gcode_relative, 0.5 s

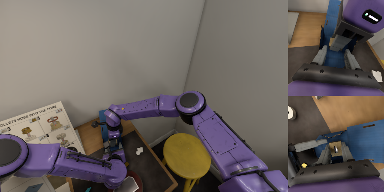R 554 -10 25, 2 20 -98, 100 -9 0, 35. L 517 -12 19, 84 -7 -54, -8 -100 0, 56. Base. Camera 126 -31 669, 72 -28 -64, -36 -93 0

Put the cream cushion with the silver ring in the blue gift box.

T1 G91 G1 X0.4 Y-0.3 Z-1.6 A0.0 B0.0 C0.0 S31.6
